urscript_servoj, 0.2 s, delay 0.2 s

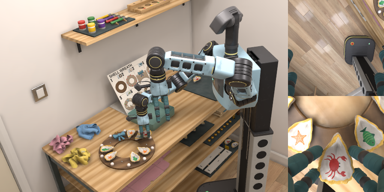R joints 47 5 -47 70 36 -101 131, 517 -52 100, -1 -1 -100, 2 -100 1, 33, tips 19 -25 130, 19 24 130, -19 31 131, -19 -32 131. L joints -17 140 28 77 -43 102 -78, 448 355 526, 0 0 -100, 0 -100 0, 112, tips 19 66 131, 19 -66 131, -19 -66 131, -19 66 131. Torso joints 773. Base. Camera 538 1400 1242, -2 -85 -53, -99 9 -10
servoj([0.8137, 0.0914, -0.8280, 1.2248, 0.6263, -1.7678, 2.2836]) # right
rq_move(181) # right
set_thumb([0.019, -0.025, 0.130]) # right
set_index([0.019, 0.024, 0.130]) # right
set_middle([-0.019, 0.031, 0.131]) # right
set_ring([-0.019, -0.032, 0.131]) # right
servoj([-0.2926, 2.4517, 0.4922, 1.3384, -0.7572, 1.7749, -1.3574]) # left
rq_move(0) # left
set_thumb([0.019, 0.066, 0.131]) # left
set_index([0.019, -0.066, 0.131]) # left
set_middle([-0.019, -0.066, 0.131]) # left
set_ring([-0.019, 0.066, 0.131]) # left
set_torso([0.773])
set_base([0.000, 0.000, 0.0000])

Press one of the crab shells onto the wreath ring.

servoj([0.8125, 0.0927, -0.8278, 1.2297, 0.6262, -1.7688, 2.2849]) # right
rq_move(216) # right
set_thumb([0.019, -0.023, 0.130]) # right
set_index([0.019, 0.021, 0.129]) # right
set_middle([-0.019, 0.021, 0.129]) # right
set_ring([-0.019, -0.021, 0.129]) # right
servoj([-0.2902, 2.4514, 0.4921, 1.3409, -0.7573, 1.7746, -1.3549]) # left
